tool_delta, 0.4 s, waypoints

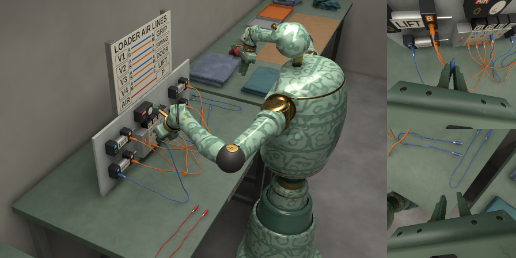R 265 1009 1985, -20 98 -7, -32 0 95, 26. L -123 1005 1383, -38 82 42, 74 0 67, 11. Base. Camera 1234, 1 57 82, 100 -1 0

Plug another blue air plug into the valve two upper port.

R500500500 L546603560519500469496 B500500500
